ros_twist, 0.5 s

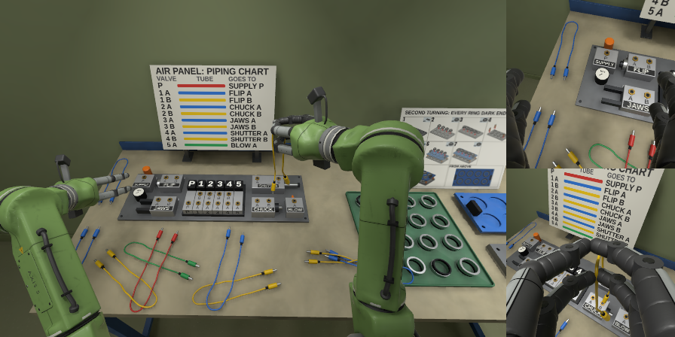R 548 -62 411, 78 46 -42, 50 -86 0, 0, tips 19 -6 147, 18 7 147, -18 11 149, -18 -2 144. L 540 420 230, 75 15 -64, 20 -98 0, 126, tips 18 74 147, 18 -74 147, -18 -74 147, -18 74 147. Base. Head 0 46. Camera 113 1 739, 70 0 -72, 0 -100 0

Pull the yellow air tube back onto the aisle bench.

right_twist: {linear: {x: -0.010, y: 0.032, z: -0.010}, angular: {x: 0.01, y: -0.04, z: 0.36}}
right_gripper: {position: 0.000}
right_thumb: {thumb_x: 0.000, thumb_y: 0.000, thumb_z: 0.000}
right_index: {index_x: 0.000, index_y: 0.000, index_z: 0.000}
right_middle: {middle_x: 0.000, middle_y: 0.000, middle_z: 0.000}
right_ring: {ring_x: 0.000, ring_y: 0.000, ring_z: 0.000}
left_twist: {linear: {x: 0.000, y: 0.000, z: 0.000}, angular: {x: 0.00, y: 0.00, z: 0.00}}
left_gripper: {position: 0.126}
left_thumb: {thumb_x: 0.000, thumb_y: 0.000, thumb_z: 0.000}
left_index: {index_x: 0.000, index_y: 0.000, index_z: 0.000}
left_middle: {middle_x: 0.000, middle_y: 0.000, middle_z: 0.000}
left_ring: {ring_x: 0.000, ring_y: 0.000, ring_z: 0.000}
cmd_vel: {linear: {x: 0.000, y: 0.000}, angular: {z: 0.000}}
head: {pan: 0.00, tilt: 0.00}
